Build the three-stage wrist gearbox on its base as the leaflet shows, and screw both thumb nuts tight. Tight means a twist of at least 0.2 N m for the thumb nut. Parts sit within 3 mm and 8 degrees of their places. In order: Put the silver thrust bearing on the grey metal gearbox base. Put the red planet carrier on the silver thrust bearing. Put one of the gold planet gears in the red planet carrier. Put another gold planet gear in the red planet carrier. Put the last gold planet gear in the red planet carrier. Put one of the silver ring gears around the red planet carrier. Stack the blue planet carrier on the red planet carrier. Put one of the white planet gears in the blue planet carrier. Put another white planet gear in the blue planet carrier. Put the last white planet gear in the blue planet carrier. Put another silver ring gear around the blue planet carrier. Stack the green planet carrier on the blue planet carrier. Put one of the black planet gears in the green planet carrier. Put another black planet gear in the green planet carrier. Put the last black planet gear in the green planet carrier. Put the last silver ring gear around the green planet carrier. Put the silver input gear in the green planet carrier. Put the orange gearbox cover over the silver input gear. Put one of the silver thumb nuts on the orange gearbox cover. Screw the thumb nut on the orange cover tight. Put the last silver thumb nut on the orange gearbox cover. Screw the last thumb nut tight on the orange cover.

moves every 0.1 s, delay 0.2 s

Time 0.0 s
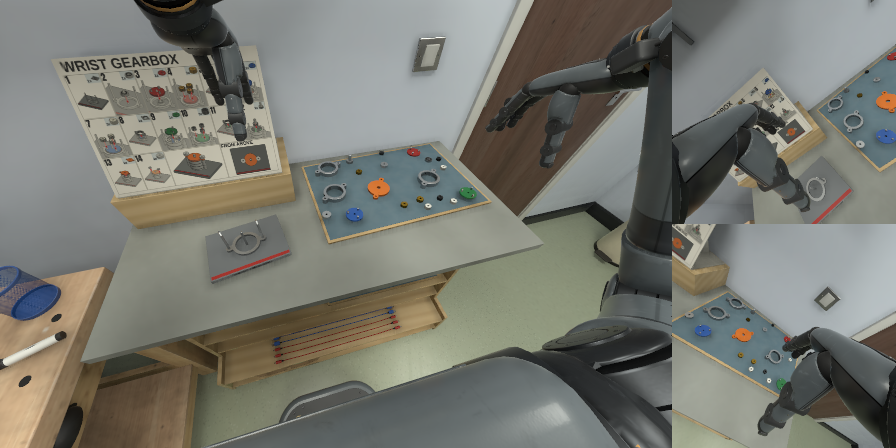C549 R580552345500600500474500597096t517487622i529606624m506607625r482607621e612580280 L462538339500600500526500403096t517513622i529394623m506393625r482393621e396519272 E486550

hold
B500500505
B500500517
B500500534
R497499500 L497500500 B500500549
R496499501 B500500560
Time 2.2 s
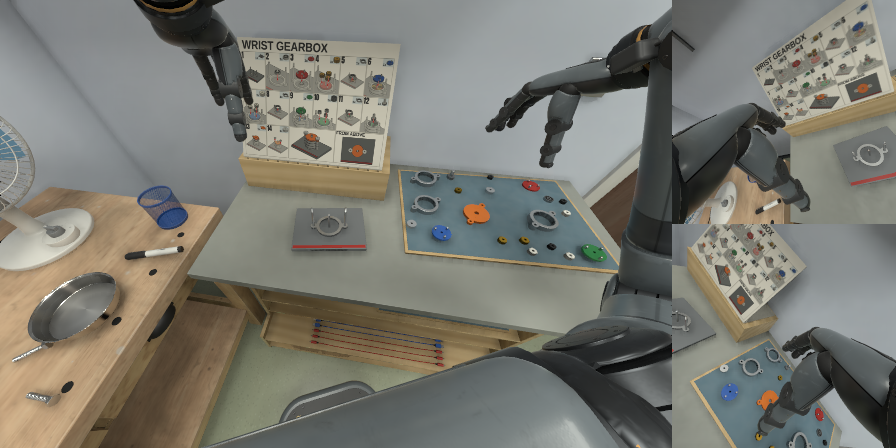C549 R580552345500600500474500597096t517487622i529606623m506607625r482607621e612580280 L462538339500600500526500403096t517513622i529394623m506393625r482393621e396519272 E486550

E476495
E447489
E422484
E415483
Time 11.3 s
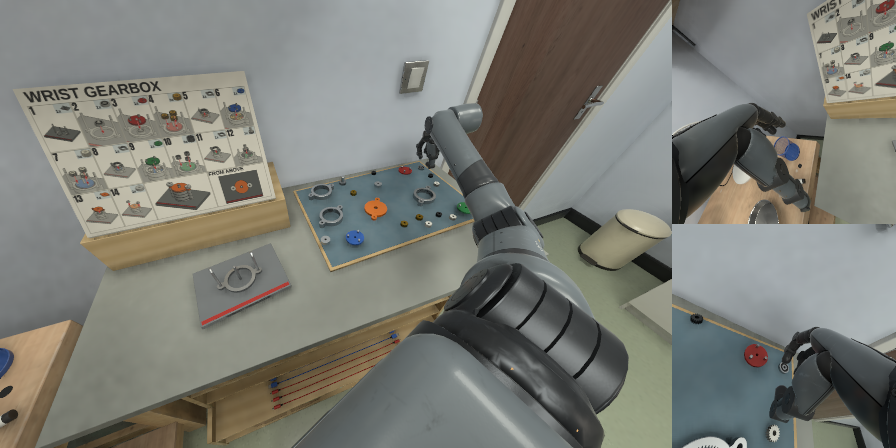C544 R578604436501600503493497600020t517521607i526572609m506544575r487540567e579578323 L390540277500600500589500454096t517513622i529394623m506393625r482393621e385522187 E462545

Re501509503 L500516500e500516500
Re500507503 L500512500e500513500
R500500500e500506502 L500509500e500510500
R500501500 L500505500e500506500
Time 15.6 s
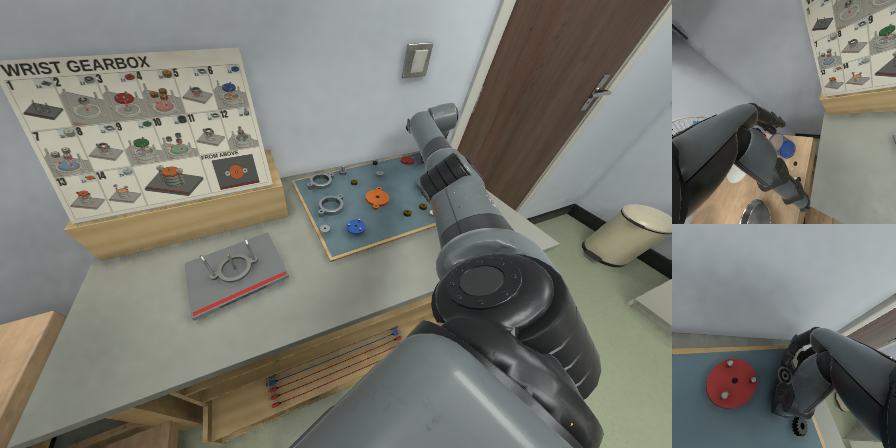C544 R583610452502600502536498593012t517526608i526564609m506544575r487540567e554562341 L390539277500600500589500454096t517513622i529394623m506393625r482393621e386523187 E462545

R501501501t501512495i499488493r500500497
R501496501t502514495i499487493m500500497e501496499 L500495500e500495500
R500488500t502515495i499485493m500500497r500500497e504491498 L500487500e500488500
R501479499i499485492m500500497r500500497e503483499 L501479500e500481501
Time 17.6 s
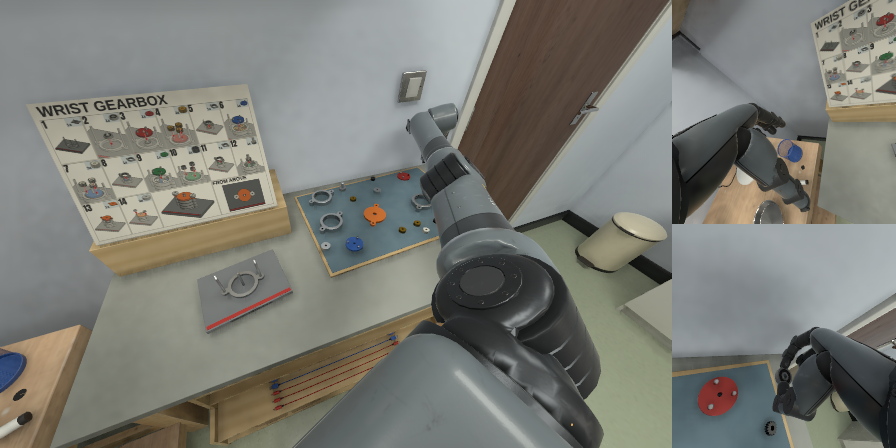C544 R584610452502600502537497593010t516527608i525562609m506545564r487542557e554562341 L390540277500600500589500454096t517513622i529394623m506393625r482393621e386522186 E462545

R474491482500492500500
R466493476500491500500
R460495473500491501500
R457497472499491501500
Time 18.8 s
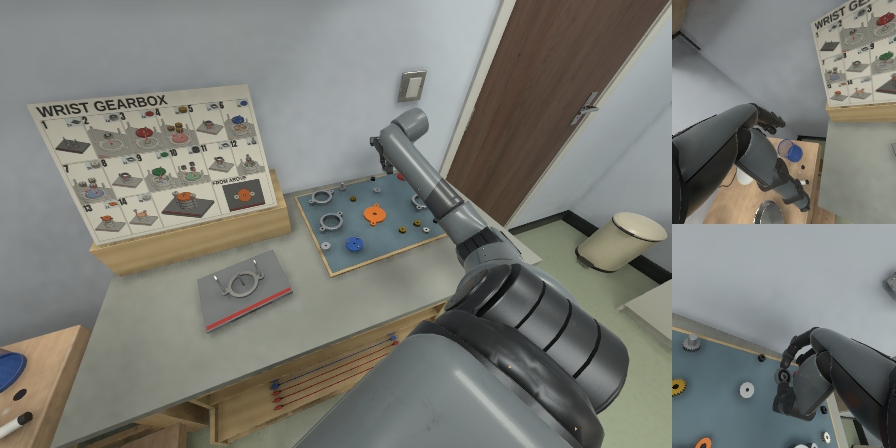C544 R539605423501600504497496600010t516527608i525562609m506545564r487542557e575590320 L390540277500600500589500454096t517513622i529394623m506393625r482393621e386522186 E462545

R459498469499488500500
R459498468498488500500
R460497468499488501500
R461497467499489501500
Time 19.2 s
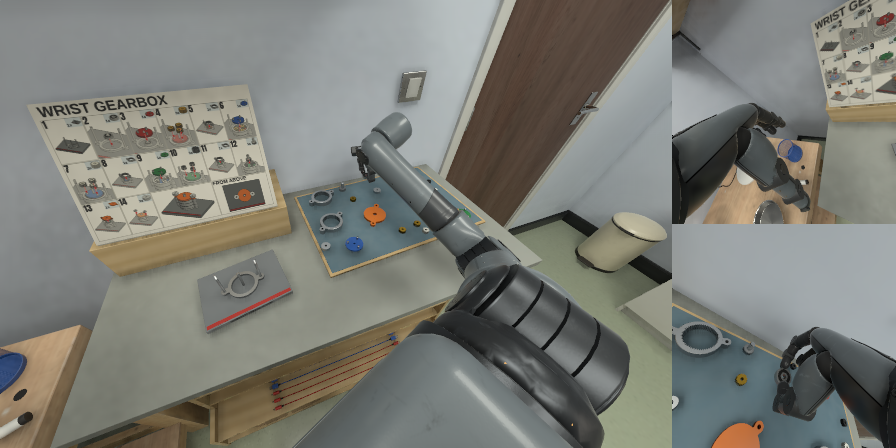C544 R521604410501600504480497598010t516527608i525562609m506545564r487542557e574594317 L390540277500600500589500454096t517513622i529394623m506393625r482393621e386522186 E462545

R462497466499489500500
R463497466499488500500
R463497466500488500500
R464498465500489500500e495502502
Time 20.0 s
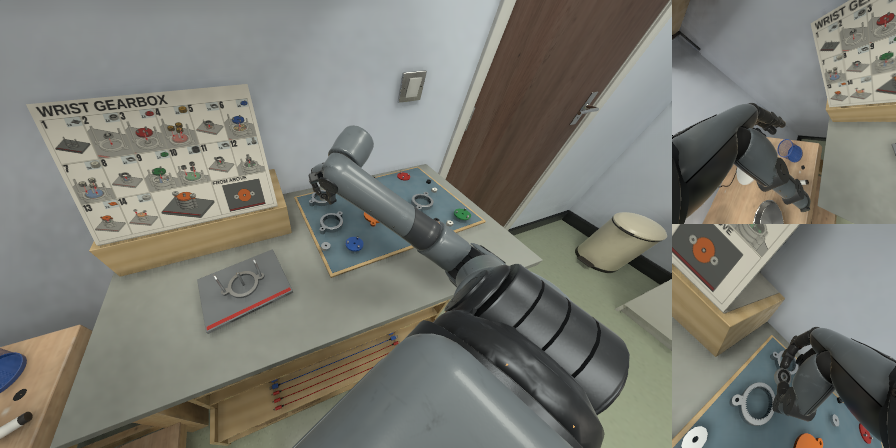C544 R488602379500600503448498585010t516527608i525562609m506545564r487542557e570598316 L390540277500600500589500454096t517513622i529394623m506393625r482393621e386522186 E462545

R467497462500489501500
R467498462500490500500
R467497463499490500500t504515493i499485492r500501500
R467497463499489501500
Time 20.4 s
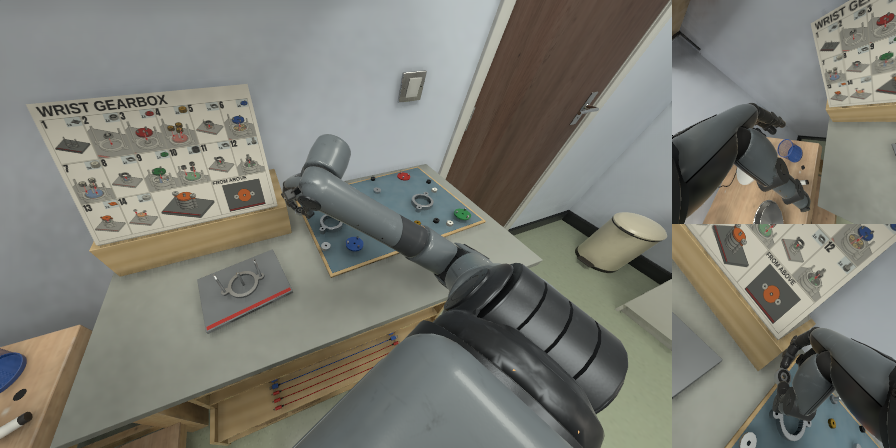C544 R473601362499600502434498575010t516527608i525562609m506545564r487542557e564599318 L390540277500600500589500454096t517513622i529394623m506393625r482393621e386522186 E462545

R467498462499490500500
R467498462500490500500
R467498463500490501500
R469501464499491501500
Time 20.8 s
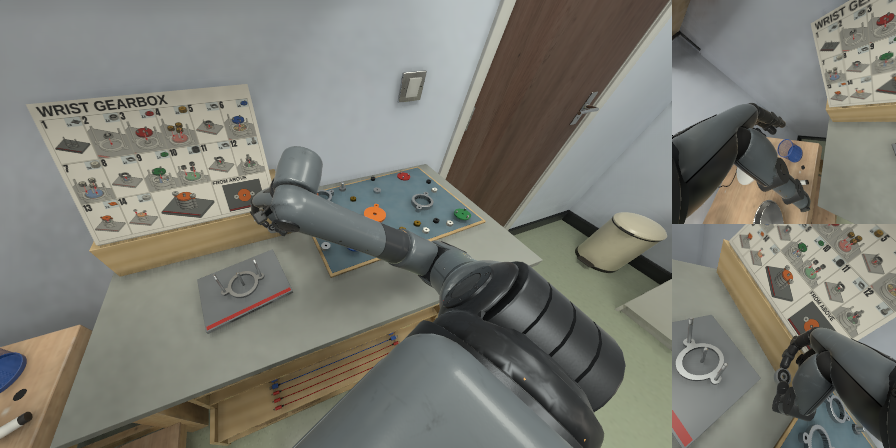C544 R459600346500600502423499564010t517527608i525562610m506545564r486543557e555600321 L390539277500600500589500454096t517513622i529394623m506393625r482393621e386522186 E462545

R471505466499491500500
R477509473500491500500
R486513483500491501500
R493512492499493501500
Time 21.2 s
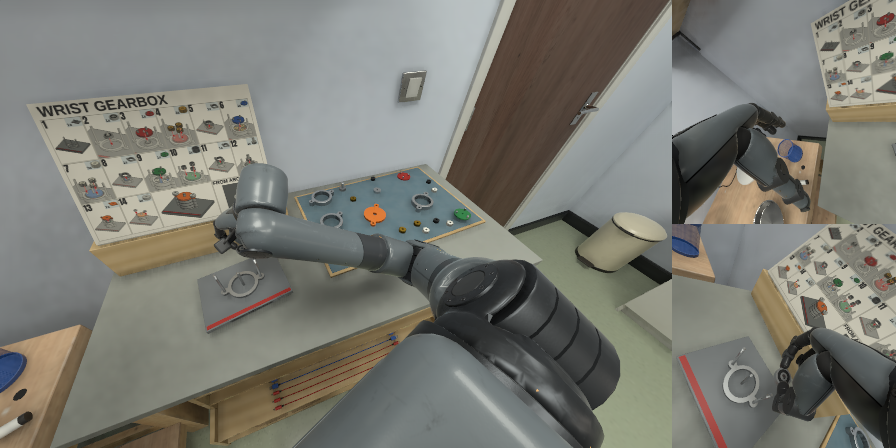C544 R445601330500600502415499552010t517527608i525562610m506545564r486543557e543601323 L390539277500600500589500454096t517513622i529394623m506393625r482393621e386522187 E462545

R498506498
R500502500500499500500
hold
hold
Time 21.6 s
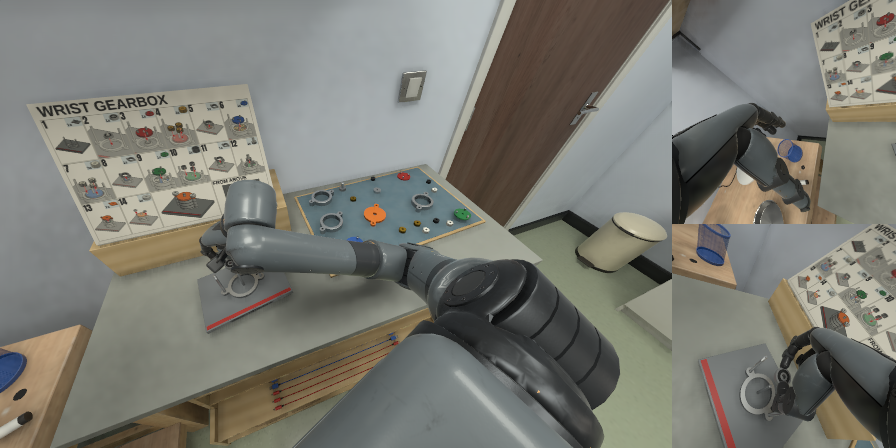C544 R441605325499600501410498544010t517527608i525562610m506545564r486543557e542602321 L390539277500600500589500454096t517513622i529394623m506393625r482393621e386522186 E462545

hold
hold
R501498500
hold
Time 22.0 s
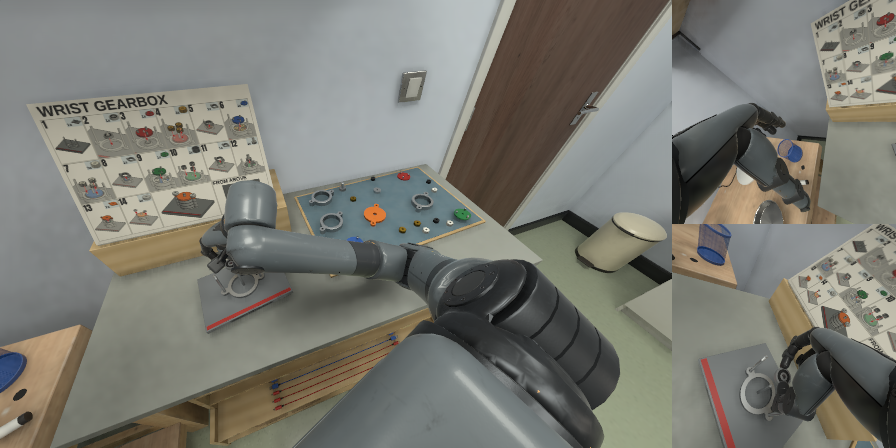C544 R441605325499600502410499543010t517527608i525562610m506545564r486543557e542602322 L390540277500600500589500454096t517513622i529394623m506393625r482393621e386522187 E462545

hold
hold
R500507501
R500515501
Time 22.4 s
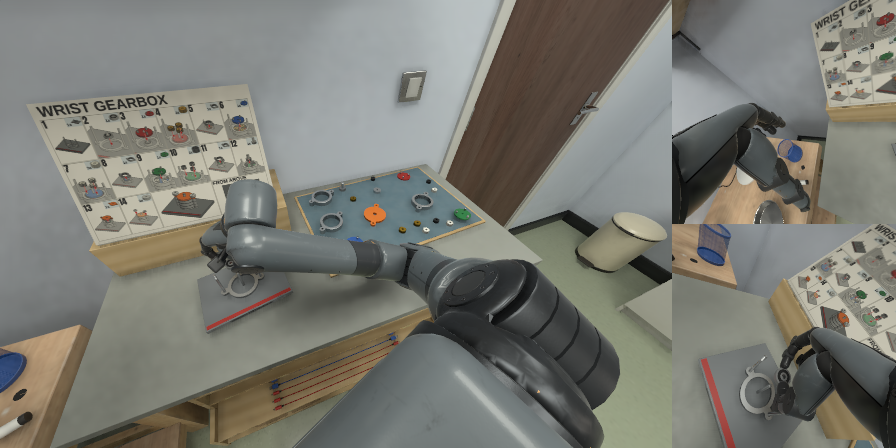C544 R441605325499600502410499543010t517527608i525562610m506545564r486543557e542602322 L390540277500600500589500454096t517513622i529394623m506393625r482393621e386522186 E462545

R501517500
R501515500
R500509500
hold
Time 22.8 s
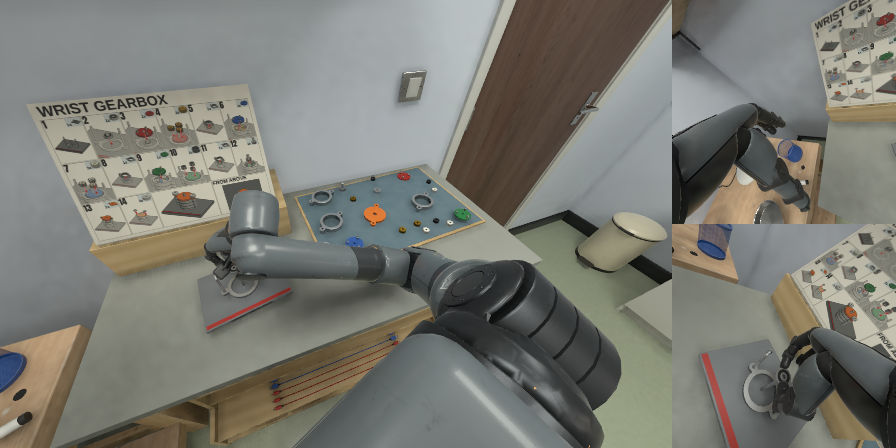C544 R442610325499600502410499543010t517527608i525562610m506545564r486543557e544603320 L390539277500600500589500454096t517513622i529394623m506393625r482393621e386522186 E462545

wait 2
R500501500
R501502499
R501503499
R500503500
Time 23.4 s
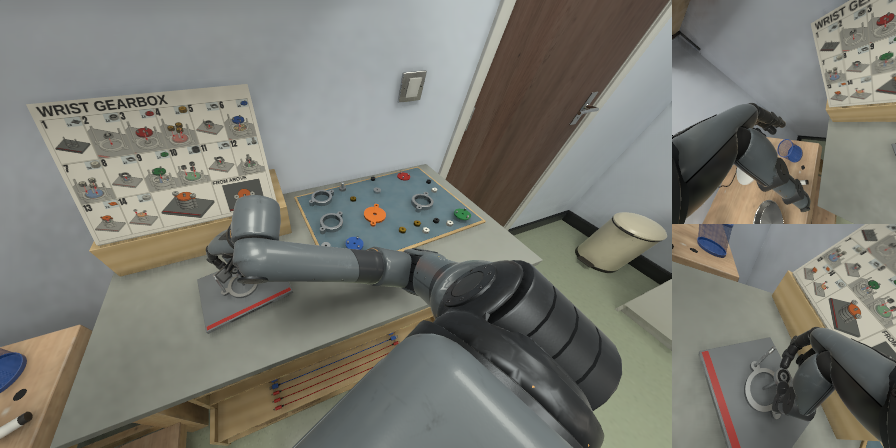C544 R441612325499600502410499543010t517527608i525562610m506545564r486543557e545604319 L390540277500600500589500454096t517513622i529394623m506393625r482393621e386522186 E462545

R500503500
R500502500
R500503500
R500505500
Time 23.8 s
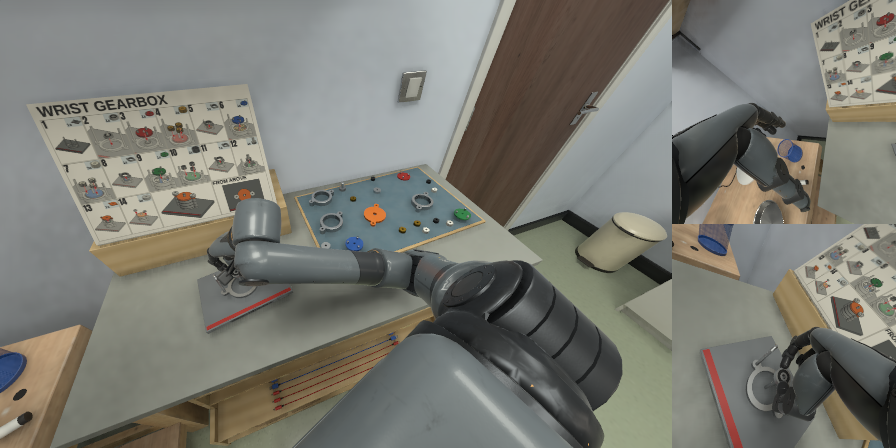C544 R442614325499600502410499543010t517527608i525562610m506545564r486543557e546604319 L390539277500600500589500454096t517513622i529394623m506393625r482393621e386522186 E462545

R500500500
hold
hold
hold
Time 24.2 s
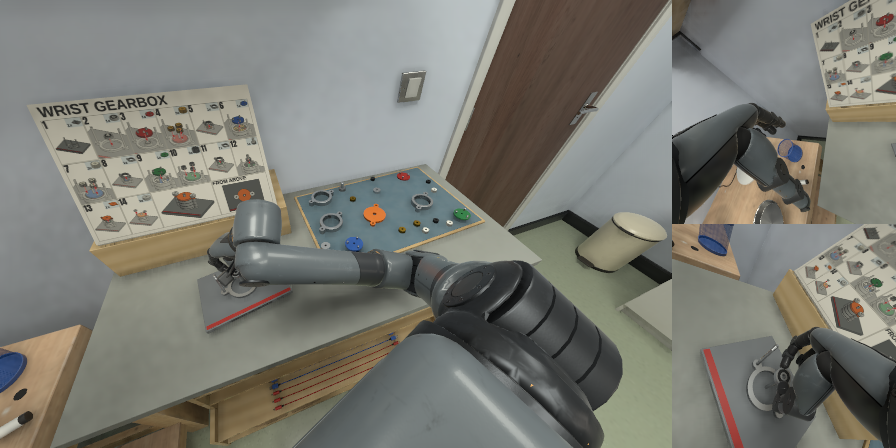C544 R441614325499600502410498543010t517527608i525562610m506545564r486543557e546604319 L390539277500600500589500454096t517513622i529394623m506393625r482393621e385522187 E462545

hold
hold
hold
R501500500
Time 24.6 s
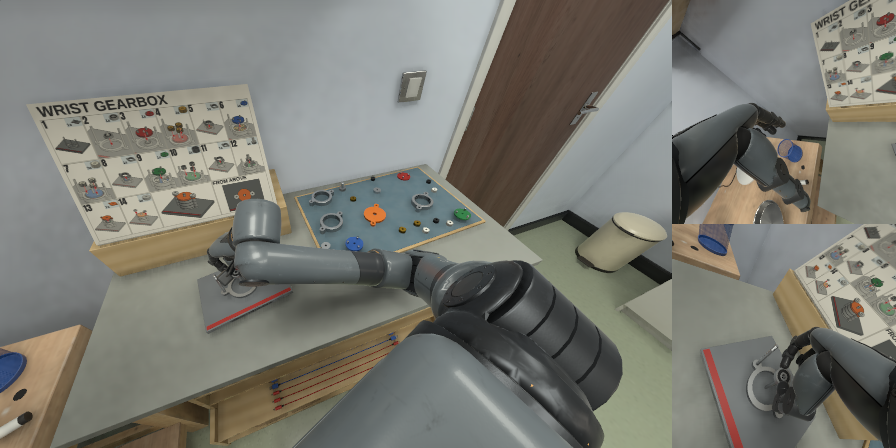C544 R442614325499600502410499543010t517527608i525562610m506545564r486543557e546604319 L390539277500600500589500454096t517513622i529394623m506393625r482393621e386522187 E462545

R502500500
R501501499
hold
R499501499
R498501499
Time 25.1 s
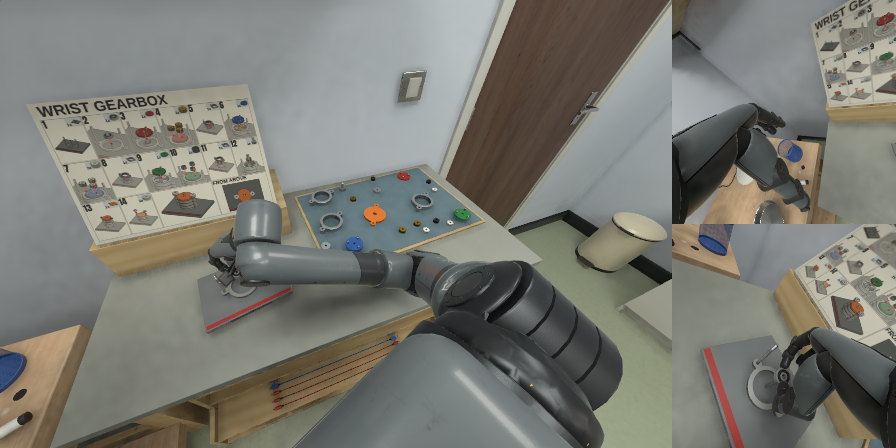C544 R442614325499600502410498543010t517527608i525562610m506545564r486543557e546604319 L390539277500600500589500454096t517513622i529394623m506393625r482393621e386522186 E462545

R498501500
R498501502
R499501502
R501501502
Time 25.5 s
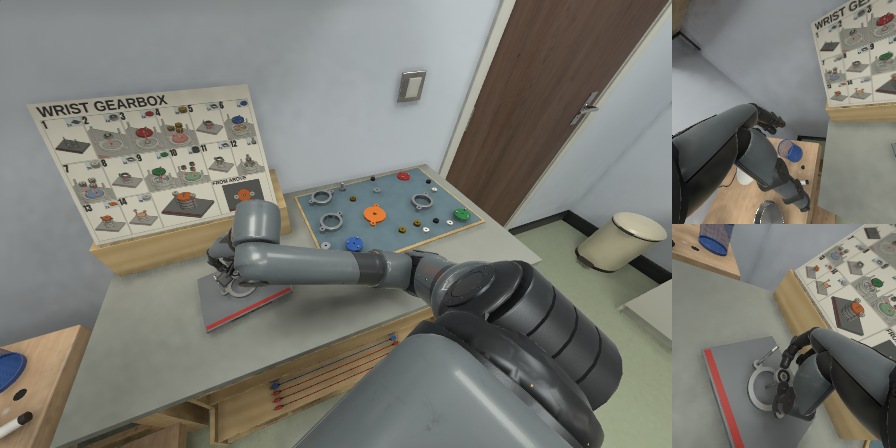C544 R441614325499600502410498543010t517527608i525562610m506545564r486543557e546604319 L390539277500600500589500454096t517513622i529394623m506393625r482393621e386522187 E462545

R502501502
R502501501
R501500499
R501499498
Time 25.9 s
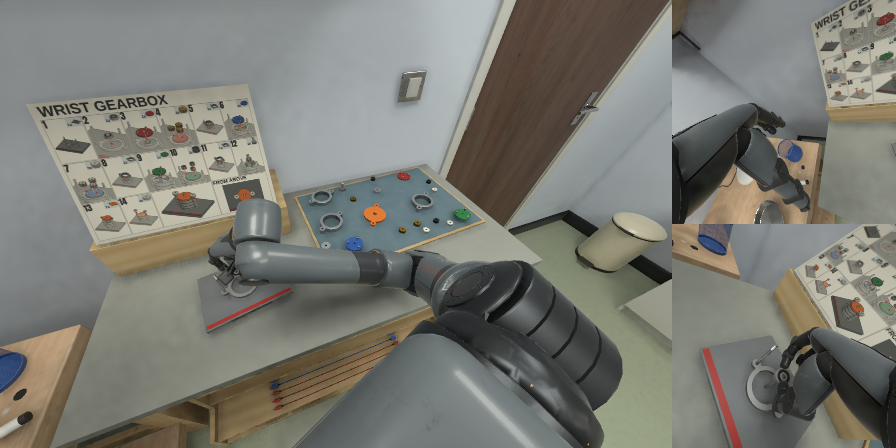C544 R442614325499600501410499543010t517527608i525562610m506545564r486543557e546604319 L390540277500600500589500454096t517513622i529394623m506393625r482393621e386522186 E462545

hold
hold
hold
R500499500
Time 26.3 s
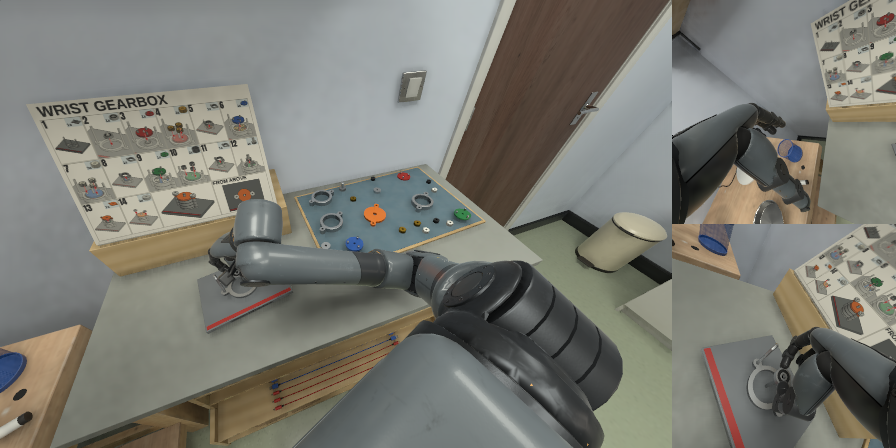C544 R442614325499600502410499543010t517527608i525562610m506545564r486543557e547604319 L390539277500600500589500454096t517513622i529394623m506393625r482393621e386522186 E462545

hold
R500499500
R500499500
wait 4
R499500500
hold
R499501500
R500502500
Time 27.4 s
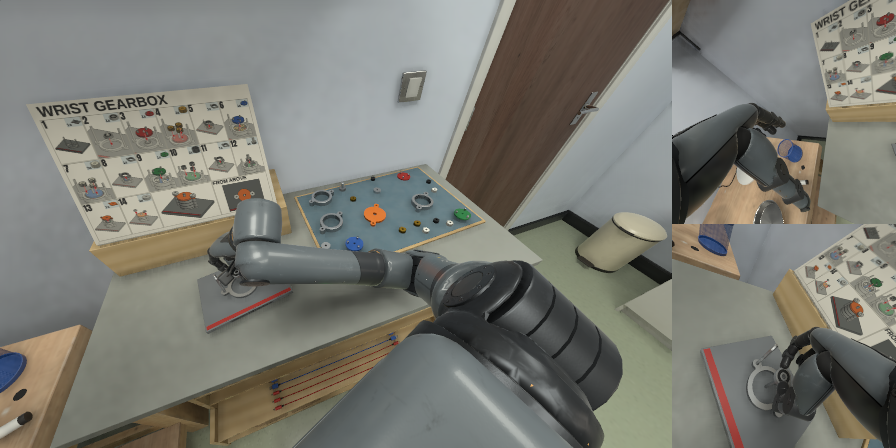C544 R442613325499600502410499543010t517527608i525562610m506545564r486543557e546604319 L390539277500600500589500454096t517513622i529394623m506393625r482393621e386522186 E462545

R500502500
R500504500
R500507500
R500500500
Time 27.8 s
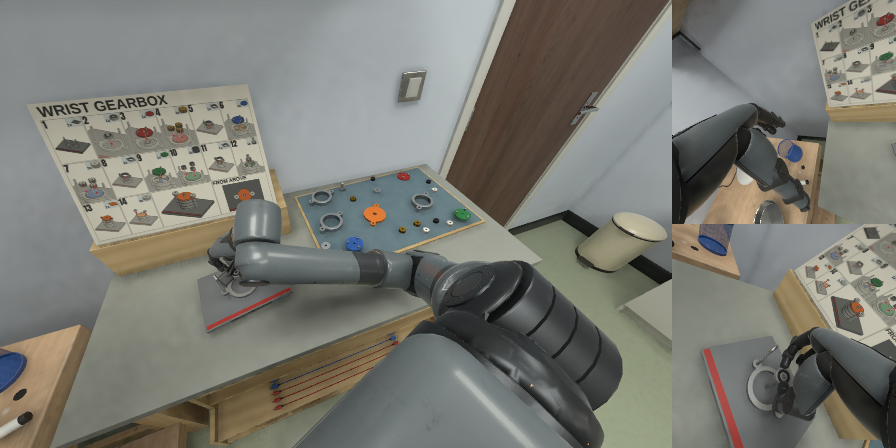C544 R442614325499600502410498543010t517527608i525562610m506545564r486543557e546604319 L390539277500600500589500454096t517513622i529394623m506393625r482393621e386522187 E462545

hold
hold
hold
hold
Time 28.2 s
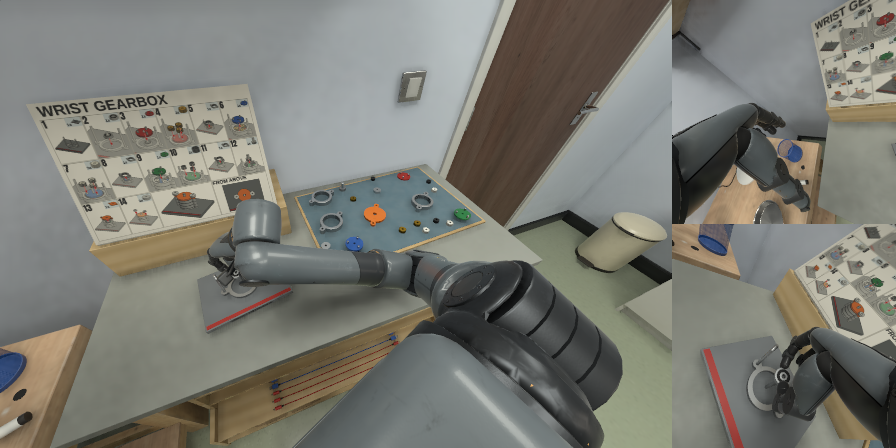C545 R442614325499600501410499543010t517527608i525562610m506545564r486543557e546604319 L390540277500600500589500454096t517513622i529394623m506393625r482393621e386522186 E462545

hold
R501500500
R502500499
R502500499
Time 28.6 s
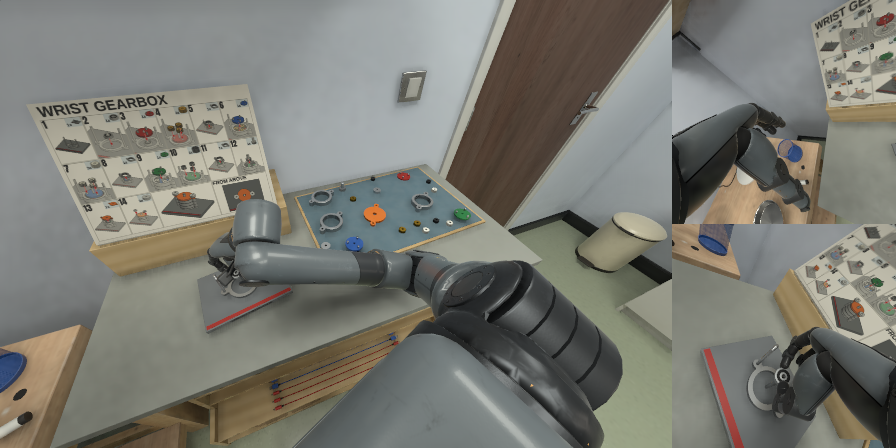C544 R442614325499600502410499543010t517528608i525562610m506545564r486543557e546604319 L390539277500600500589500454096t517513622i529394623m506393625r482393621e386522187 E462545

R501501498
R499501498
R498501499
R497501501
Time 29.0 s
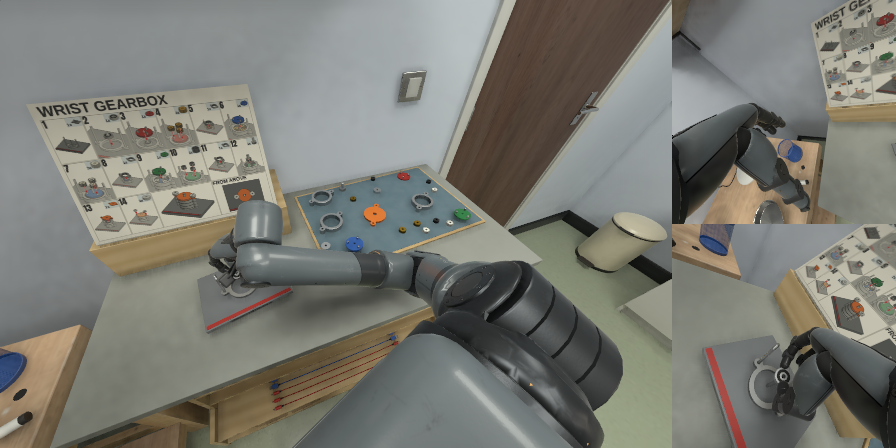C544 R442614324499600502410498543010t517528608i525562610m506545564r486543557e547604318 L390539277500600500589500454096t517513622i529394623m506393625r482393621e386522187 E462545

R498501503
R499501503
R501501503
R502501503
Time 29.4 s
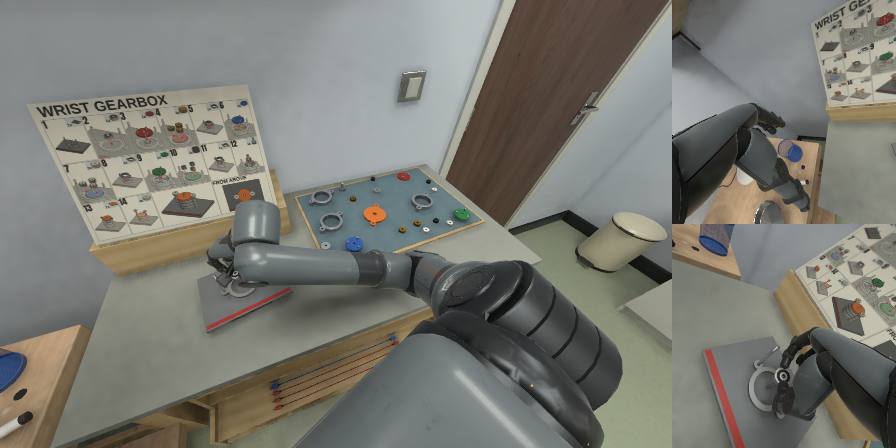C544 R441614325499600502410498543010t517527608i525562610m506545564r486543557e546604319 L390539277500600500589500454096t517513622i529394623m506393625r482393621e386522187 E462545

R503501502
R503500500
R502500498
R502500497
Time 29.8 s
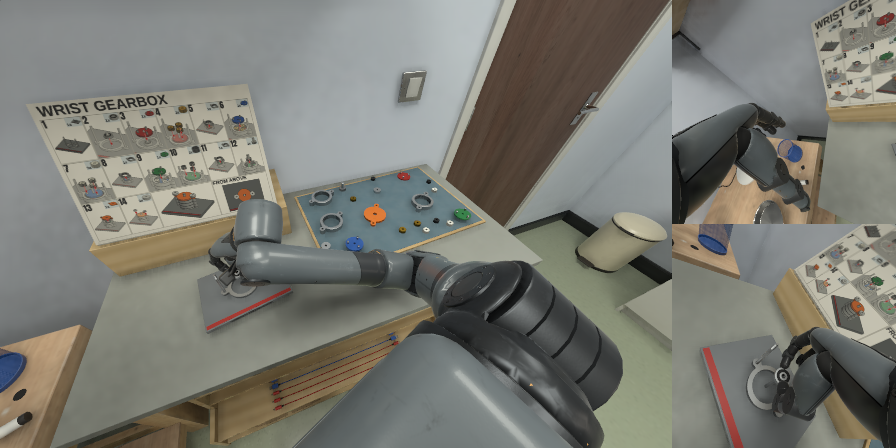C544 R442614325499600501410498543009t517528608i525563610m506545564r486543557e547604318 L390540277500600500589500454096t517513622i529394623m506393625r482393621e386522186 E462545

R501501497
R500501497
hold
hold
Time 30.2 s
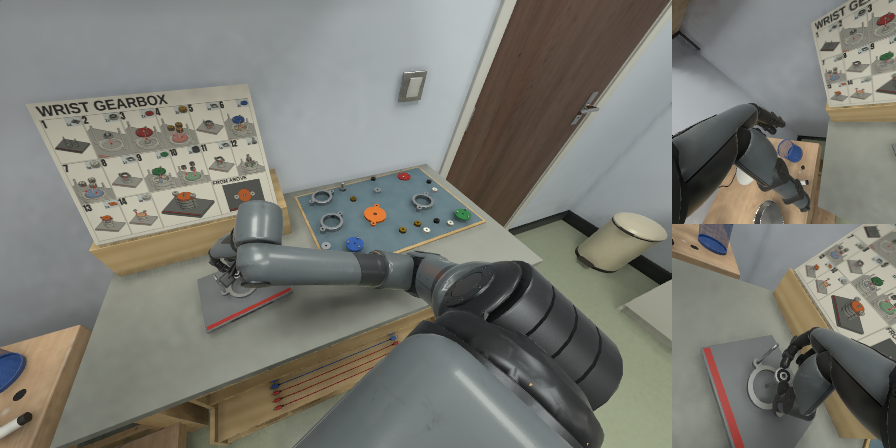C545 R442614325499600502410498544009t517528608i525563610m506545564r486543557e547604318 L390540277500600500589500454096t517513622i529394623m506393625r482393621e386522186 E462545

R500501497
R500503497
R500505497
R501507497
R501507497
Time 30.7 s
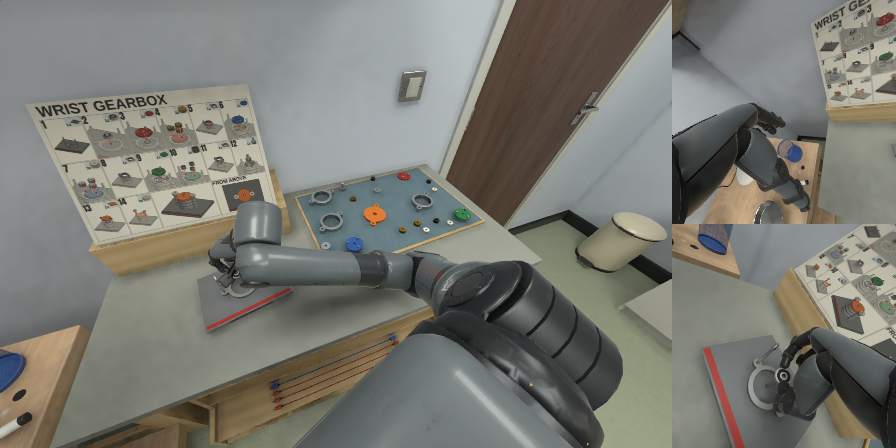C545 R442614325499600502410498544009t516528608i525563610m506545564r486543557e547604318 L390540277500600500589500454096t517513622i529394623m506393625r482393621e386522186 E462545

R500499499
R500499498
Rt506514494i499483490
hold
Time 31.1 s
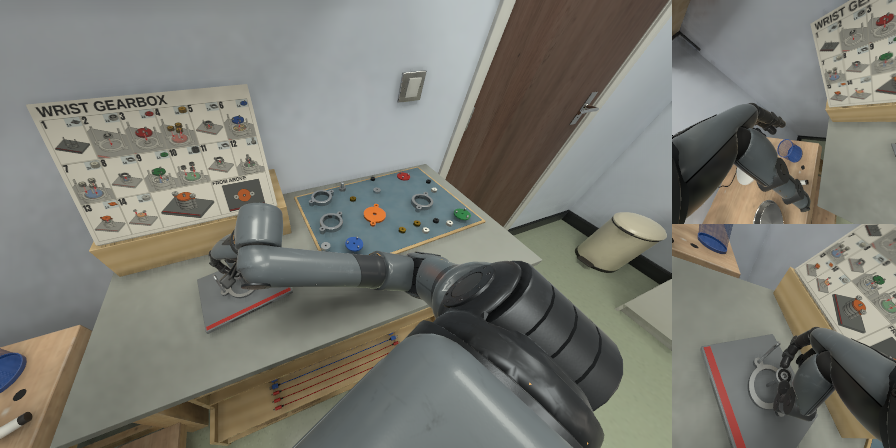C544 R442615325499600502410498544009t516529607i525563610m506545564r486543557e547605318 L390540277500600500589500454096t517513622i529394623m506393625r482393621e386522186 E462545

hold
hold
R500501497
R500503497
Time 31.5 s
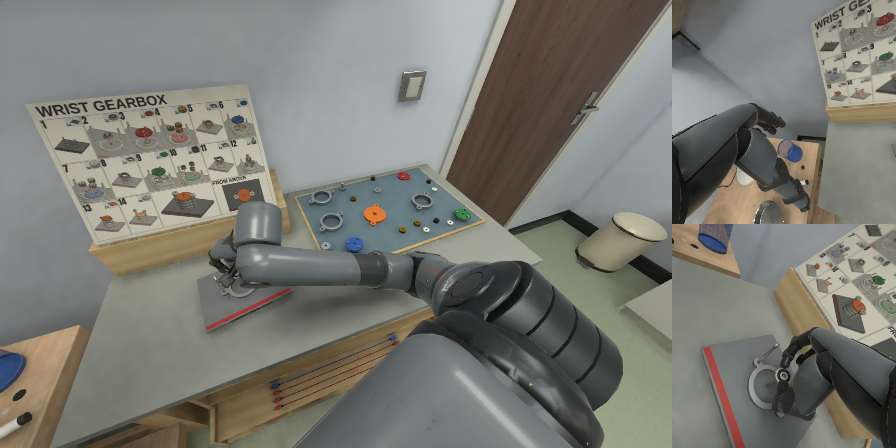C545 R442615325499600502410498544009t518528608i525563610m506545564r486543557e547604318 L390539277500600500589500454096t517513622i529394623m506393625r482393621e386522186 E462545

R500505497
R500508497
R500500499500500500500
hold
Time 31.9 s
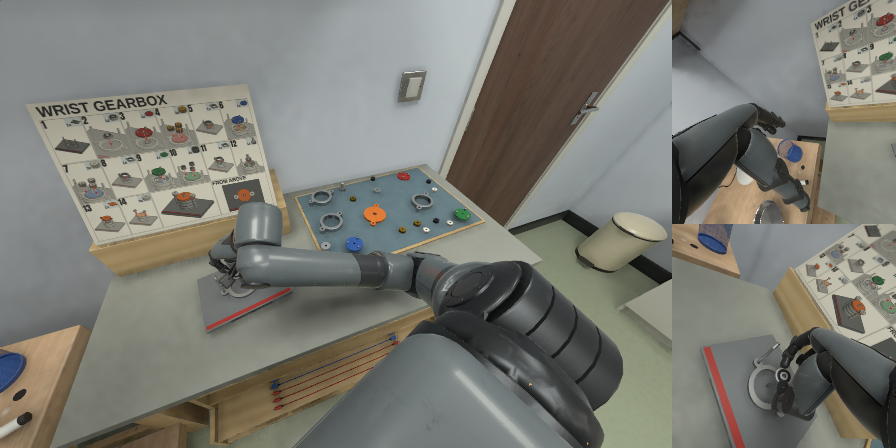C545 R442615325499600502410498544009t518528607i525563610m506545564r486543557e547605318 L390539277500600500589500454096t517513622i529394623m506393625r482393621e386522186 E462545

hold
R500499499
hold
hold
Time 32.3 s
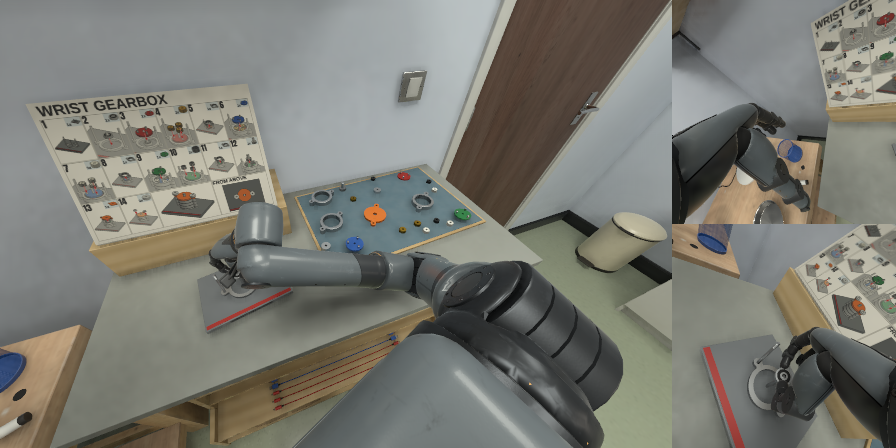C545 R442615325499600502410498544010t518528608i525563610m506545564r486543557e547605318 L390540277500600500589500454096t517513622i529394623m506393625r482393621e386522186 E462545

R500500499
R500502499
R500504499t503515494
R500507499
R500509500
R500499500
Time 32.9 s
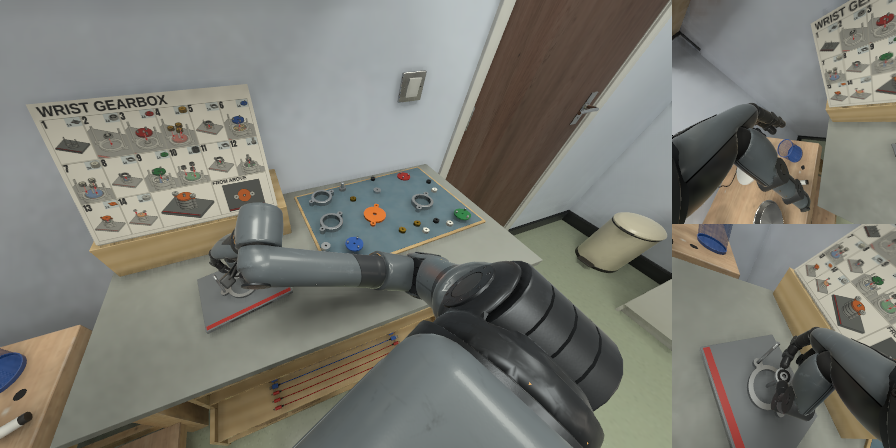C544 R442615325498600502410497544010t518528608i525563610m506545564r486543557e547605318 L390539277500600500589500454096t517513622i529394623m506393625r482393621e386522187 E462545

hold
hold
hold
hold
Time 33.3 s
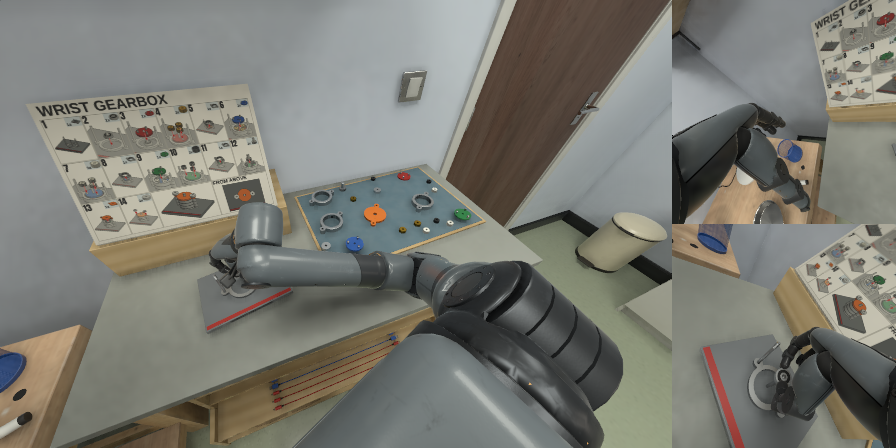C545 R442615325499600502410498544010t518527608i525562610m506545564r486543557e547605318 L390540277500600500589500454096t517513622i529394623m506393625r482393621e386522186 E462545

R500500499
R500501499
R500503499
R500505499
R500507499
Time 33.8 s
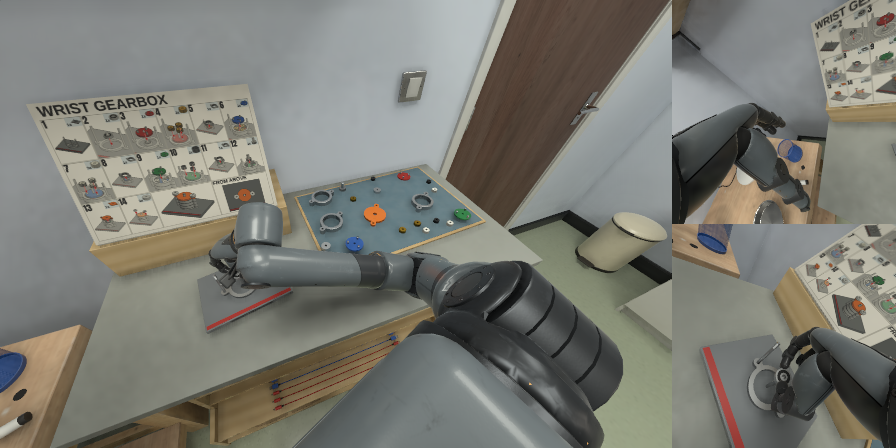C545 R442615325499600502410498544010t518527608i525562610m506545564r486543557e547605318 L390539277500600500589500454096t517513622i529394623m506393625r482393621e386522186 E462545

R500509499t502515493
R501508499
R501507500
R500507500
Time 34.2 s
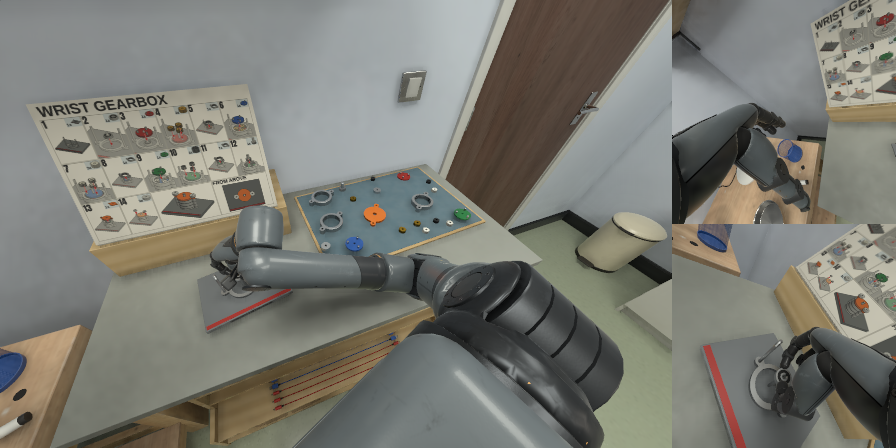C544 R442617325498600502410498544010t518527608i525562610m506545564r486543557e548605317 L390540277500600500589500454096t517513622i529394623m506393625r482393621e386522186 E462545

R500506500
R501506500
R501507500
R500507500
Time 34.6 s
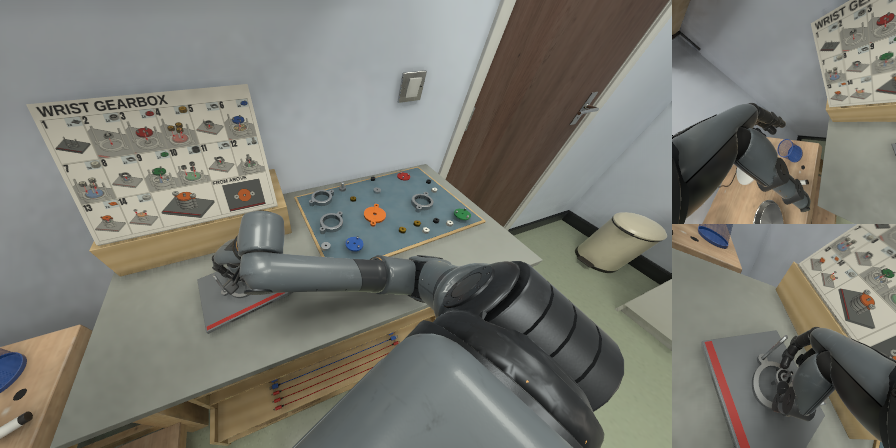C544 R442620325499600502410498544010t517527608i525562610m506545564r486543557e549606317 L390539277500600500589500454096t517513622i529394623m506393625r482393621e386522187 E462545

R500506501
R500505501
R501505501
R500506501
